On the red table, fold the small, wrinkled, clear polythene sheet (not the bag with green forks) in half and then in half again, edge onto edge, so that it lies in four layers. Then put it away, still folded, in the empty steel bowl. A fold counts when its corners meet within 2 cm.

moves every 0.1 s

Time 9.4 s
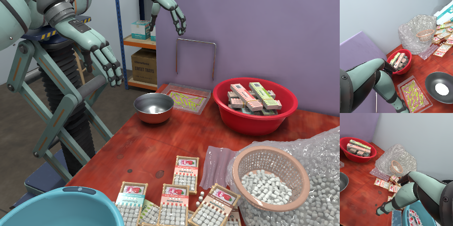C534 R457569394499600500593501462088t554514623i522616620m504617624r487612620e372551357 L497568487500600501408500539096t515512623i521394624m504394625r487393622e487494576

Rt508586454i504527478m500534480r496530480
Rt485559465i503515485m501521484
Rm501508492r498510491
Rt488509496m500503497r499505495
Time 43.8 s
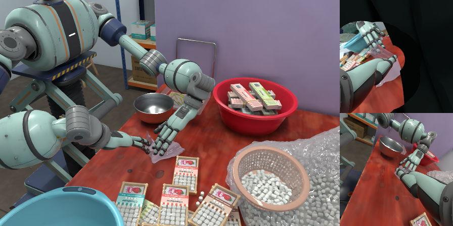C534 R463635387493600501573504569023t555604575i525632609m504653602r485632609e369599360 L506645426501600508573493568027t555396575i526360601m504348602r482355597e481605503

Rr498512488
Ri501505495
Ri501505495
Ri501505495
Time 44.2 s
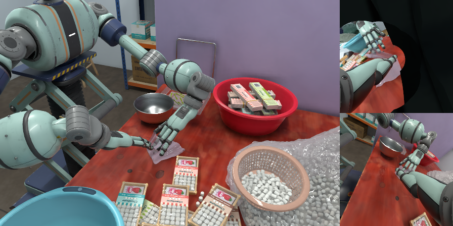C534 R463635387493600501573504569025t555604575i526634607m504653602r483644598e369599360 L506645426501600508573493568027t555396575i526360601m504348602r482355597e481605503

Ri501505495r500501500 Lm500507508
Ri500505495
Ri500505495 Lm499508509
Ri500505494 Lm499507508
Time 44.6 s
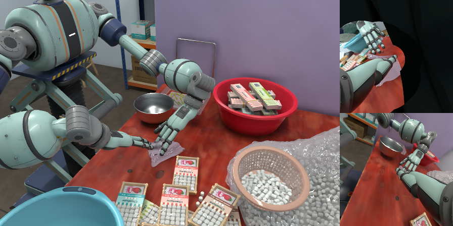C534 R463635387493600501573504569027t555604575i526640602m504653602r483645598e369599360 L506645426501600508573494568027t555396575i526360601m504347603r482355597e481605503

Ri501505494 Lm499506507
Ri501505494
Lm499505506
hold
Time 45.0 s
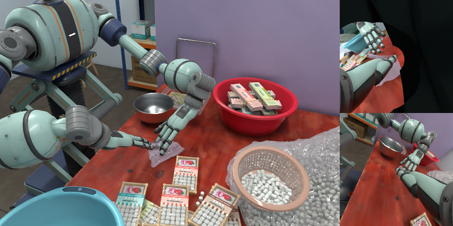C534 R463635387493600501573504569030t555604575i527645596m504653602r483645598e369599360 L506645426501600508573494568028t555396575i526360601m504347603r482355597e481605503

hold
Lm500505506
R501499499500498499500 Lm500506507
R505499498500492499500 Lm500505505
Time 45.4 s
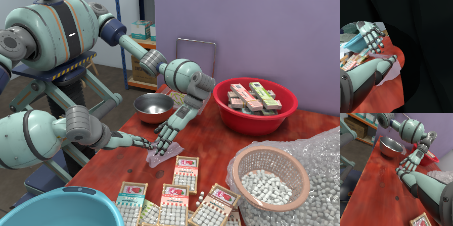C534 R463635387494600501572504570030t555604575i527646595m504653602r483645598e370600360 L506645426501600508573494568028t555396575i526360601m504347603r482355597e481605503

R509500497500488500500 Lm500506506
R511500498500487501500 Lm500505505
R510500500500488500500 Lm500505504
R508500502500491500500 Lm499506505
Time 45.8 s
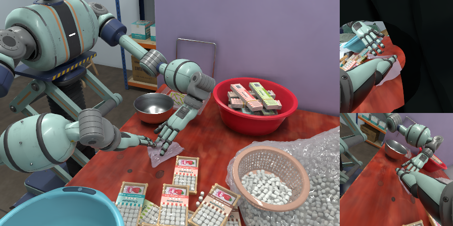C534 R467635386493600500560504580030t555604575i527646595m504653602r483645598e379602361 L506645426501600508573493568028t555396575i526360601m505346601r482355597e481605503

R506500504500495500500 Lm499506506
R505500506
R503501506 Lm500505506
Lm500506507
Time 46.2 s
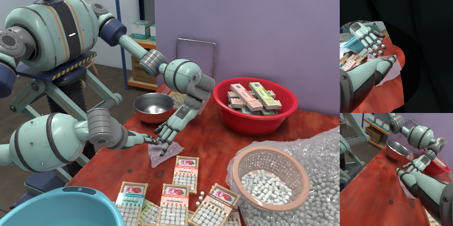C534 R470635388493600500554504584030t555604575i527646595m504653602r483645598e383604362 L506646426502600508573493568028t555396575i526359601m504346601r482355597e481605503

Lm500507508
hold
hold
hold
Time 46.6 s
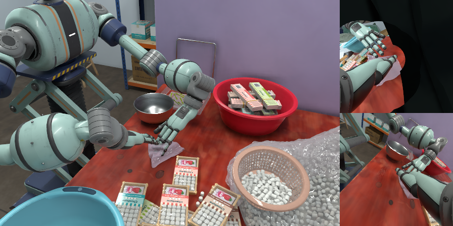C534 R470635388493600500554504584030t555604575i527646595m504653602r483645598e383604363 L506645426502600508573493568028t555396575i526359601m504346601r482355597e481605503

hold
hold
hold
Lm500507508
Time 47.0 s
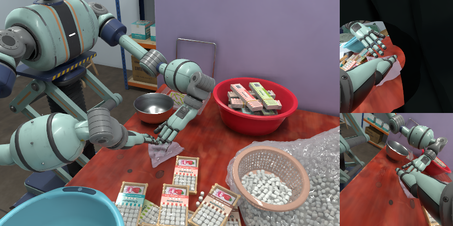C534 R470635388493600500554504584030t555604575i527646595m504653602r483645598e383604362 L506645426501600508573493568028t555396575i526359601m504346602r482355597e481605503

hold
R498499500500501500500
R494499499500504500500 Lm500507507
R490499499500506500500 Lm500506506
R489499499500507500500
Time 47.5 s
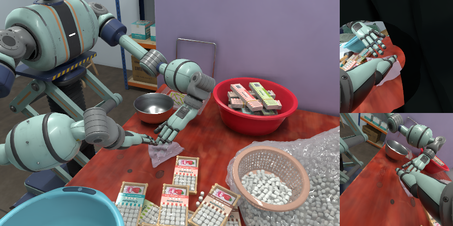C534 R468635388493600500558504581030t555604575i527646595m504653602r483645598e379603362 L506645426501600508573493568028t555396575i526359601m504346602r482355597e481605503

R490498498500508500500 Lm500507507
R491499498500508500500
R492498498499508500500
R492498498499508500500
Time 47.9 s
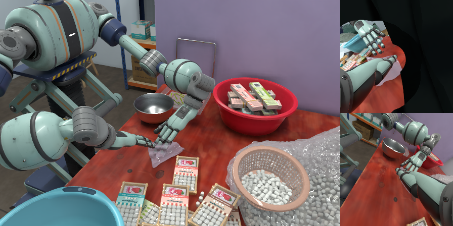C534 R465635387493600500567505574030t555604575i527646595m504653602r483645598e373601361 L506645426501600508573493568028t555396575i526359601m504347602r482355597e481605503

R492498497499508501500
R492499497500508501500
R493499497500507501500
R493500497499506501500
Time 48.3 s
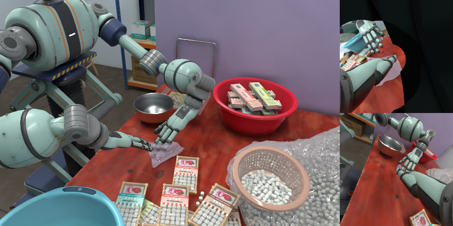C534 R462634386492600500575506566030t555604575i527646595m504653602r483645598e368598360 L506645426501600508573493568028t555396575i526359601m504347602r482355597e481605503

R494500497499505501500
hold
hold
hold
Rt502499501i499498502m500500501
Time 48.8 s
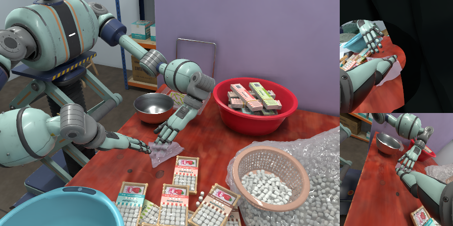C534 R461634385491600500578508562030t555604575i527646595m504653602r483645598e367597359 L506645426501600508573493568028t555396575i526359601m504347602r482355597e481605503

Rt518483510i496491510m499487511r500495505 Lm499507508
Rt522455528i492478520m499434523r501460522
Rt502427542i490468523m501400494r505413509
Rt461412539i493474516m503415457r507407465
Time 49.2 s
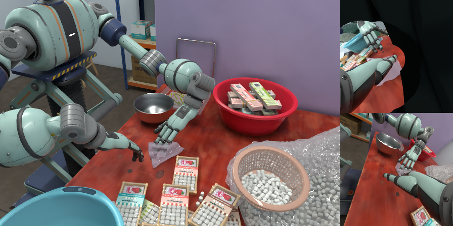C534 R461634385491600499578508562027t576561603i519624615m505583622r485597620e367597359 L506645426501600508573493568028t555396575i526359601m504346602r482355597e481605503

Rt442428521i496482509m502460453r506443447 Lm500507507
Rt454458504r502485462
Rt477481497m500499493
Rt492493498r500500497
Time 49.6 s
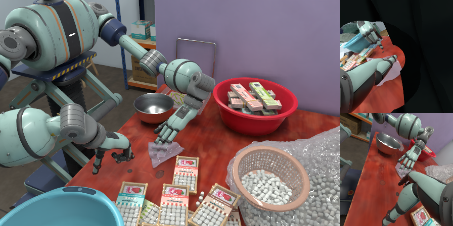C534 R461634385491600500578508562069t518490624i515606624m506543575r490540567e367597359 L506645426501600508573493568028t555396575i526359601m504347602r482355597e481605503

Rm500500499
Rt499500500i500496502
R507493500500505498500t500503501i500492502
R518482500499511496500t500507501i500489501
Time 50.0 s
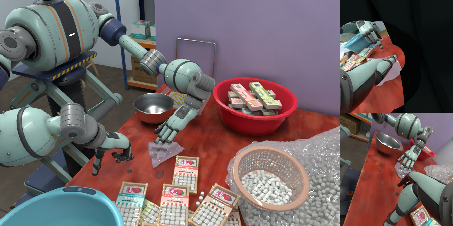C534 R462633385492600500580507560068t515489623i515600625m506543574r490540567e367598359 L506645426501600508573493568028t555396575i526359601m504347602r482355597e481605503

R526475501499515495500t500510501i500490500
R529474502500517495500t500510500
R529479504500518495500t500510500i500494499
R529485506499518496500t500510500i500492500
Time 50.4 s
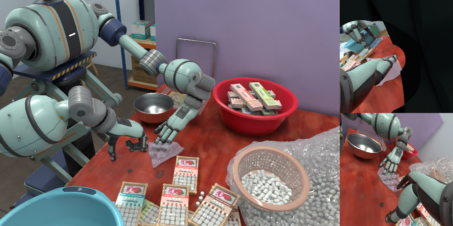C534 R473624385497600500591502542051t515500624i515590626m506543574r490540567e376599360 L506645426501600508573493568028t555396575i526359601m504347602r482355597e481605503

R529491508499518498500t500511500i500495500
R529495510500519499500t500505500i500495500
R527499510500518499500t500504500i500496500
R524502510500515499500t500501500i500499500
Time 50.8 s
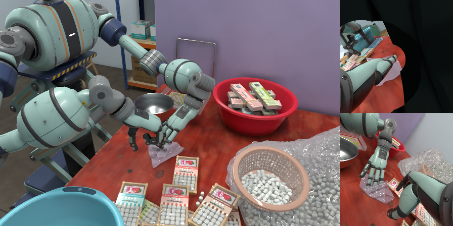C534 R487621389500600500599500513037t515510624i515581625m506543574r490540567e389602363 L506645426501600508573493568028t555396575i526359601m504347602r482355597e481605503

R517506508500510500500t500511499i501489499m500500498r500501498
R510511506t499500500i500499500m500501500r500500499
R504510504t500501500i500499500m500500501
R500505502t500497500i499504500m500500501r500500501
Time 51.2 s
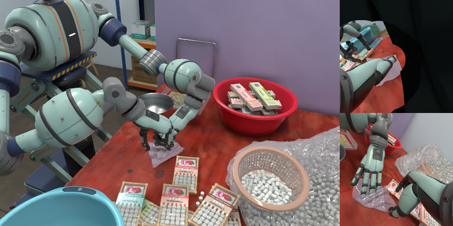C534 R493625392499600500600501504032t515514624i515578625m506544574r490540566e394605366 L506645426501600508573493568028t555396575i526359601m504347602r482355597e481605503

hold
hold
R499500500i500501500
R499505500
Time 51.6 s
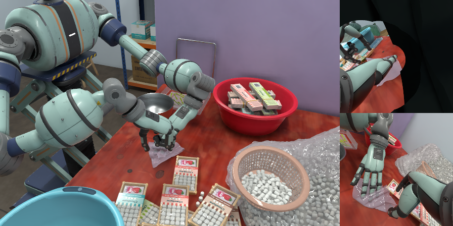C534 R493625392500600500600500504033t515514624i515579625m506544574r490540566e394605366 L506645426501600508573493568028t555396575i526359601m504347602r482355597e481605503

R499510500
R499512500
R499513500
R499513500
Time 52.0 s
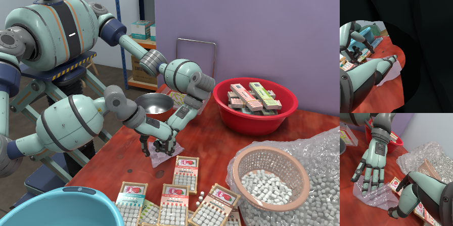C534 R493631392500600500600500504033t515513624i515580625m506544574r490540566e393607366 L506645426501600508573493568028t555396575i526359601m504347602r482355597e481605503

R499512500
R499507500
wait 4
Rt500504500i500497500
Rt500505500i500495500
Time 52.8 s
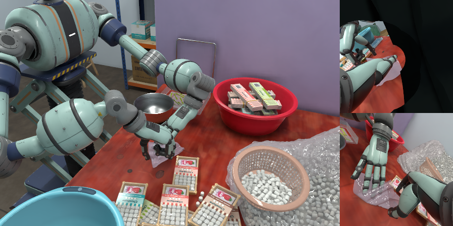C534 R493634392500600500600500504033t515514624i515580625m506544574r490540566e392608367 L506645426501600508573493568028t555396575i526359601m504347602r482355597e481605503

Rt500505500i500495500
Rt500504500i500495500
Rt500503500i500496500
Rt500503500i500496500
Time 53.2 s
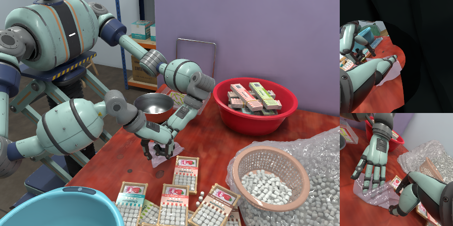C534 R493634392500600500600500504024t515519624i515573625m506544574r490540566e392608367 L506645426501600508573493568028t555396575i526359601m504347602r482355597e481605503

Rt500503500i500496500
Rt500504500i500496500
Ri500496500
Rt500504500i500496500
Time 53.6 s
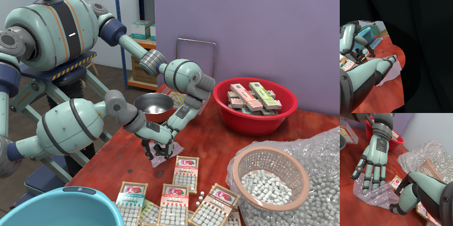C534 R493634392500600500600500504018t515523624i515569625m506544574r490540566e392608367 L506645426501600508573493568028t555396575i526359601m504347602r482355597e481605503

Rt500504500i500496500
Rt500504500i500495500
Rt499504500i500495500
Rt499504500i500495500
